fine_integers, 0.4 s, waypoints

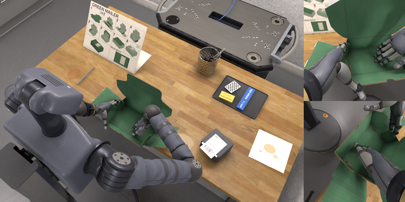R 401 -113 788, 6 -43 -90, -10 90 -43, 28, tips 56 104 74, 26 141 101, 5 153 102, -17 145 97, -40 123 85. L 370 94 798, 7 -56 -83, -98 -20 5, 96, tips 15 36 106, 28 -143 96, 7 -149 102, -13 -131 105, -31 -125 83. Base. Camera -102 -491 2063, 45 32 -83, 59 -81 0
40080,-11292,78770,-1682,30192,-6827,2808,5593,10371,7422,2618,14051,10073,506,15306,10181,-1741,14513,9730,-3969,12257,8487,36974,9388,79774,20800,-16645,5947,9600,1474,3615,10647,2769,-14330,9583,671,-14944,10190,-1259,-13064,10462,-3067,-12488,8338,0,0,0

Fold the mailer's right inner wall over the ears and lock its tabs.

41502,-11517,78272,-4023,29588,-7439,2435,5511,10408,7420,2643,14322,9713,609,14699,10789,-1816,14464,9769,-3991,12315,8509,36901,9503,79198,20693,-16927,6438,9600,1486,3639,10627,2152,-14471,9454,634,-14072,10973,-1235,-13086,10478,-3129,-12545,8370,-2,-3,7
